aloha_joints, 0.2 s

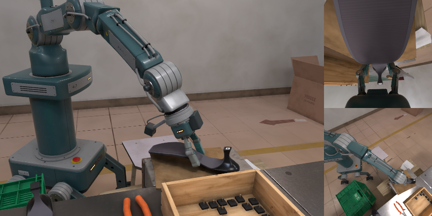R joints 36 71 46 20 39 -39, 675 -421 780, 46 -8 -88, 17 99 0, 40. Base. Camera 690 -955 1115, -18 91 -37, 98 20 2
[0.625, 1.247, 0.799, 0.341, 0.676, -0.678, 0.57, 0.000, 0.000, 0.000]

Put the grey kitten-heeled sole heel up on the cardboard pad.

[0.623, 1.260, 0.799, 0.335, 0.660, -0.658, 0.44, 0.000, 0.000, 0.000]
